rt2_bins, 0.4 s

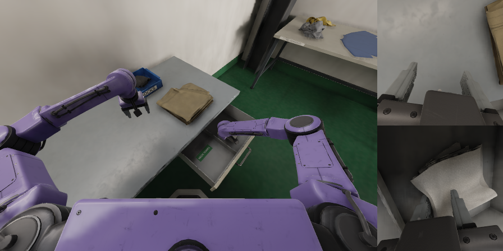R 550 -265 671, 34 -30 -89, 66 -60 45, 38. L 511 248 963, 15 9 -98, 34 -94 -3, 80. Base. Head 0 57. Camera 120 0 1452, 54 0 -84, 0 -100 0

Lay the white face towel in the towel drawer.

0 121 134 152 132 132 128 130 128 128 128 128 128 128 38 128 128 128 128 128
